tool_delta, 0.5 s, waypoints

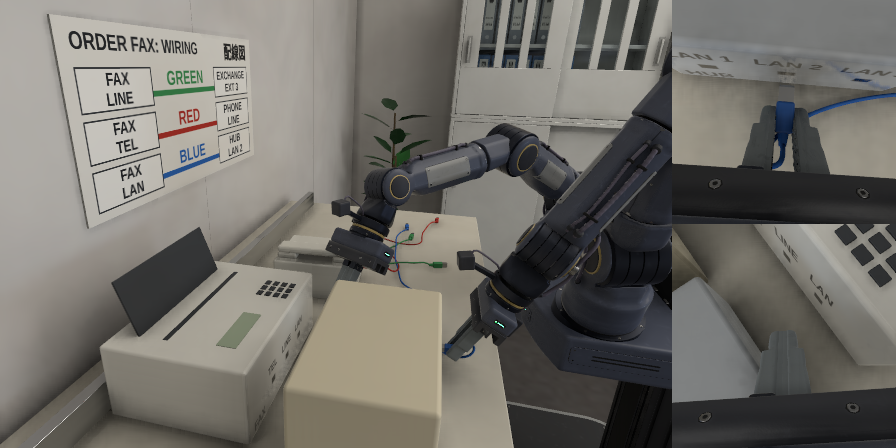R 9 389 676, -40 82 -42, -72 1 70, 0. L 209 447 623, -48 87 12, 24 0 97, 13. Base. Camera 492, 1 34 94, 100 -2 0

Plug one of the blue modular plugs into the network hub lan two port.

R487496516500501500503 L505501503499500500487 B500500500
